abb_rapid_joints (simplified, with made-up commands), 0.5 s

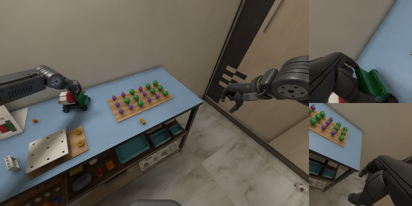R joints 89 81 -72 133 76 -75 44, 432 -271 205, 0 -1 -100, 99 17 0, 26, tips 13 13 105, 13 66 105, 5 37 62, -8 33 56, -18 33 50. L joints 103 60 -118 79 77 -44 37, 621 416 87, -1 1 -100, -99 -16 1, 40, tips 13 -3 105, 13 -74 105, 5 -38 53, -9 -36 47, -18 -35 43. Torso joints 630. Base. Head 0 46. Camera 133 -1 522, 70 0 -72, 0 -100 0
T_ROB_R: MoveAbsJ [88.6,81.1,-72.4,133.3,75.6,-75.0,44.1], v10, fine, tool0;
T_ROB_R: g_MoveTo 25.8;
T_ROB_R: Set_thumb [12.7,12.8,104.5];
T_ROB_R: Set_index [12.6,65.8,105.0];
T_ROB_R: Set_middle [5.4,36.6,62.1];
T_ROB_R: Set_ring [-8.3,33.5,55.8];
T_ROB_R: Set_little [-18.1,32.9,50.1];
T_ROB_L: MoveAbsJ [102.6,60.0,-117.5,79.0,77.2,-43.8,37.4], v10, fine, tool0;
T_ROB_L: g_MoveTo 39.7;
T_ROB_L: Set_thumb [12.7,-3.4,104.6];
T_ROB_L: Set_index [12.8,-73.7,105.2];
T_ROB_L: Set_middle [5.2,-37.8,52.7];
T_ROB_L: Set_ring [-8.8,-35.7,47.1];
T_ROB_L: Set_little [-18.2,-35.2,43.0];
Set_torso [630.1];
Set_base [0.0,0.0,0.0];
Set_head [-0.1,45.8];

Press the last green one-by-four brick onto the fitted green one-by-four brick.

T_ROB_R: MoveAbsJ [88.6,80.8,-72.4,133.1,75.6,-75.2,44.1], v10, fine, tool0;
T_ROB_R: g_MoveTo 25.7;
T_ROB_R: Set_thumb [12.7,12.9,104.6];
T_ROB_R: Set_index [12.9,64.9,105.3];
T_ROB_R: Set_middle [4.9,36.6,61.9];
T_ROB_R: Set_ring [-8.4,33.4,55.2];
T_ROB_R: Set_little [-17.9,32.9,49.6];
T_ROB_L: MoveAbsJ [101.2,59.5,-117.7,78.4,76.8,-42.7,37.9], v20, fine, tool0;
T_ROB_L: g_MoveTo 24.5;
T_ROB_L: Set_thumb [15.7,-37.4,98.6];
T_ROB_L: Set_index [15.9,-39.7,98.2];
T_ROB_L: Set_ring [-8.9,-35.9,46.8];
T_ROB_L: Set_little [-17.9,-35.3,43.1];
Set_base [0.0,0.1,0.0];
